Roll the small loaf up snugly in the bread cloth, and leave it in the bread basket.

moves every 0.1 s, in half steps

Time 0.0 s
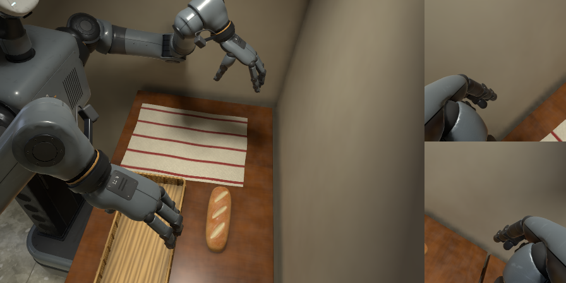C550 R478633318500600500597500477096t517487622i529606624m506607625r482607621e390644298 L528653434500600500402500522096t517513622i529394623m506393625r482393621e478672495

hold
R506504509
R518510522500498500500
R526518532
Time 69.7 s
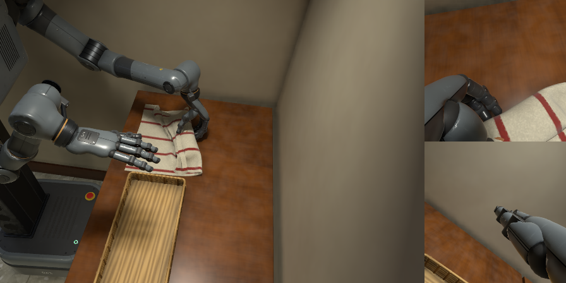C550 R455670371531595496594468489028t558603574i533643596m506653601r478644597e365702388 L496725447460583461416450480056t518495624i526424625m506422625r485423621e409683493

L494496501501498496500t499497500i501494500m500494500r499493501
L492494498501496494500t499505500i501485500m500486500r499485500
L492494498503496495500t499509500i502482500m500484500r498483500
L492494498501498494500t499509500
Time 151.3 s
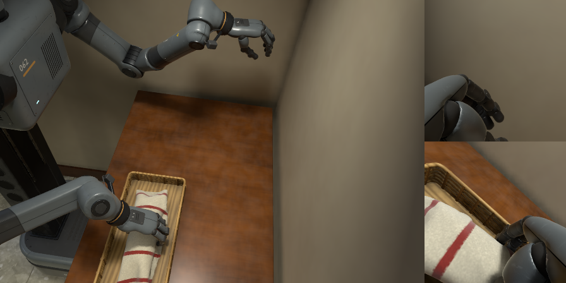C550 R469727353499600500600501498074t517499624i528590625m506588625r484586621e362675318 L547650466549587509413550496021t516472623i525435625m506435624r486434621e445683488

R500504500
R502504500
R502504500
R502502500
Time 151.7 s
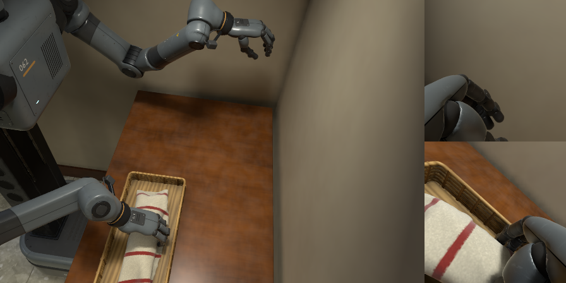C550 R469728353499600500600501498074t517499624i528590625m506588625r484586621e362675318 L547650466549586509413550496021t516472623i525435625m506435624r486434621e445683488

R500498500
hold
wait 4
R500500500
hold
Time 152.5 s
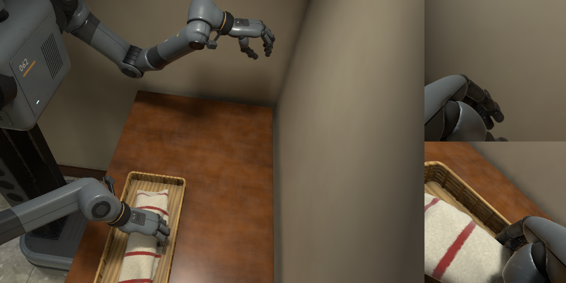C550 R469728353499600500600501498074t517499624i528590625m506588625r484586621e362675318 L547650466549587509413550496021t516472623i525435625m506435624r486434621e445683488

hold
hold
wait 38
R496500501t500507501i500498500m500498500r500501500
R492502500498502498500t500500501i500504501m500505501r499508501
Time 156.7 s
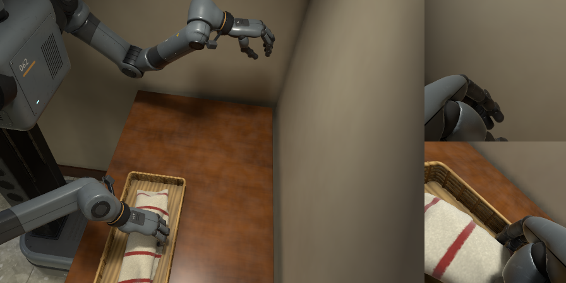C550 R468728353499600500600501498075t517499624i528591625m506588625r484587621e362675318 L547650466549587509413550496021t516472623i525435625m506435624r486434621e445683488

R492502500t500494499i501509500m500513500r499515500
R496500501500500500500t500492498i501510499m500514499r499515499
Rt500492498i501508499r499509499
Rt500496499
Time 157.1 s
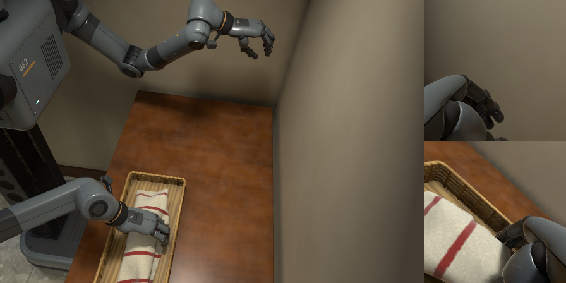C550 R468729353500600500600500498096t517491623i529602625m506602624r482602621e360675318 L547650466549587509413550496021t516472623i525435625m506435624r486434621e445683488

Rm500501500
hold
hold
R500488500
R500474500
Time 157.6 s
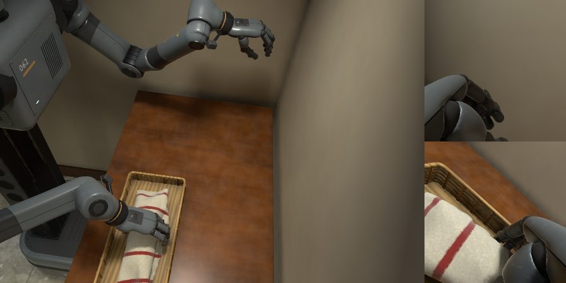C550 R468727353500600500600500498096t517490623i529603624m506603624r482603621e361675318 L547650466549587509413550496021t516472623i525435625m506435624r486434621e445683488

R500466498
R500464498
R500462500
R500462502
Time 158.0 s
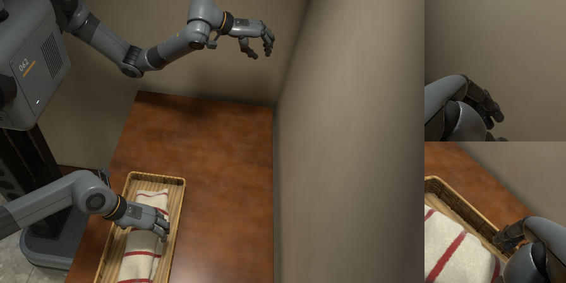C550 R468719353500600500600500498096t517490623i529603624m506603624r482603621e361672316 L547650466549586509413550496021t516472623i525435625m506435624r486434621e445683488

R502460502
R500458502
R500458500
R502460502
